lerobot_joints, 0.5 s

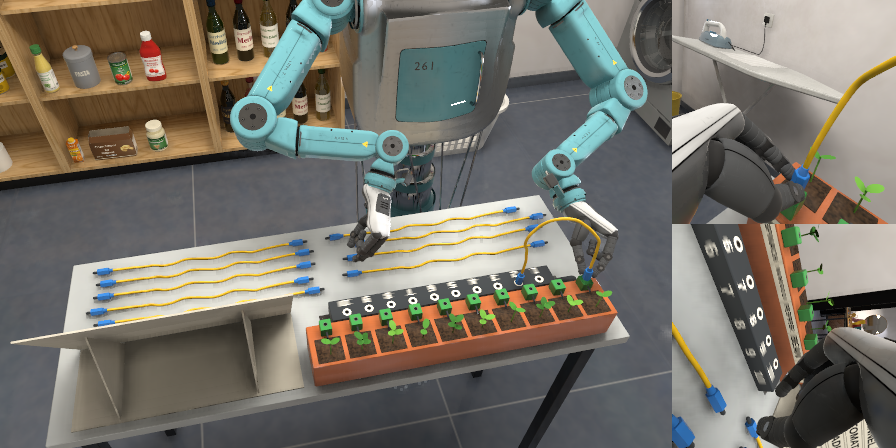R joints 58 45 -84 121 8 -103 59, 446 -267 86, 4 -57 -82, 100 2 3, 14, tips 15 26 124, 15 67 125, 6 43 75. L joints 48 34 -72 97 -18 -68 153, 610 166 110, 73 -42 -54, -54 -84 -8, 0, tips 14 -36 123, 16 -56 125, 7 -45 62. Torso joints 331. Base. Camera 1208 -446 987, -68 12 -72, 19 98 -1
{"right_j1.pos": 58.0, "right_j2.pos": 44.7, "right_j3.pos": -84.0, "right_j4.pos": 120.9, "right_j5.pos": 8.1, "right_j6.pos": -103.4, "right_j7.pos": 59.1, "right_grip.pos": 15, "right_thumb_x.pos": 15.3, "right_thumb_y.pos": 25.8, "right_thumb_z.pos": 124.3, "right_index_x.pos": 15.0, "right_index_y.pos": 66.7, "right_index_z.pos": 125.2, "right_middle_x.pos": 6.2, "right_middle_y.pos": 43.3, "right_middle_z.pos": 74.7, "left_j1.pos": 48.4, "left_j2.pos": 34.4, "left_j3.pos": -71.6, "left_j4.pos": 97.3, "left_j5.pos": -17.7, "left_j6.pos": -68.3, "left_j7.pos": 152.7, "left_grip.pos": 0, "left_thumb_x.pos": 14.3, "left_thumb_y.pos": -35.7, "left_thumb_z.pos": 123.0, "left_index_x.pos": 16.3, "left_index_y.pos": -56.1, "left_index_z.pos": 124.9, "left_middle_x.pos": 6.5, "left_middle_y.pos": -45.0, "left_middle_z.pos": 62.4, "t1.pos": 330.8, "forward.pos": 0.0, "left.pos": 0.0, "turn_left.pos": 0.0}

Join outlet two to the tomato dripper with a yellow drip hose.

{"right_j1.pos": 58.1, "right_j2.pos": 44.6, "right_j3.pos": -84.0, "right_j4.pos": 120.7, "right_j5.pos": 8.2, "right_j6.pos": -103.3, "right_j7.pos": 59.0, "right_grip.pos": 15, "right_thumb_x.pos": 15.3, "right_thumb_y.pos": 25.8, "right_thumb_z.pos": 124.3, "right_index_x.pos": 14.5, "right_index_y.pos": 67.6, "right_index_z.pos": 125.4, "right_middle_x.pos": 6.6, "right_middle_y.pos": 43.0, "right_middle_z.pos": 74.3, "left_j1.pos": 48.0, "left_j2.pos": 33.8, "left_j3.pos": -71.7, "left_j4.pos": 96.0, "left_j5.pos": -18.1, "left_j6.pos": -67.7, "left_j7.pos": 153.0, "left_grip.pos": 0, "left_thumb_x.pos": 19.3, "left_thumb_y.pos": -67.7, "left_thumb_z.pos": 107.0, "left_index_x.pos": 23.7, "left_index_y.pos": -21.2, "left_index_z.pos": 103.3, "left_middle_x.pos": 6.5, "left_middle_y.pos": -45.0, "left_middle_z.pos": 62.5, "t1.pos": 330.5, "forward.pos": 0.0, "left.pos": 0.0, "turn_left.pos": 0.0}
